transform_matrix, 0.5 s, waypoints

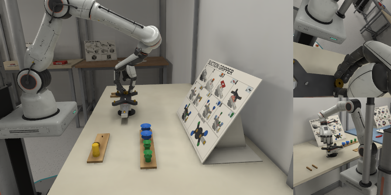R 485 42 959, 0 0 -100, -89 45 0, 19, tips 20 45 176, 34 86 178, 9 86 177, -14 59 81, -32 59 73. Base. Camera 559 -977 1253, 3 95 -31, 100 -4 -2
matrix: -0.451 -0.892 -0.004 0.485 -0.892 0.451 -0.002 0.042 0.004 0.002 -1.000 0.959; gripper: 0.019; thumb: 0.020 0.045 0.176; index: 0.034 0.086 0.178; middle: 0.009 0.086 0.177; ring: -0.014 0.059 0.081; little: -0.032 0.059 0.073
base: 0.000 0.000 0.000

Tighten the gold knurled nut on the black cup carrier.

matrix: 0.317 -0.948 -0.001 0.485 -0.948 -0.317 0.000 0.042 0.000 0.001 -1.000 0.958; gripper: 0.032; thumb: 0.021 0.040 0.176; index: 0.034 0.093 0.178; middle: 0.009 0.092 0.177; ring: -0.014 0.057 0.089; little: -0.030 0.056 0.079
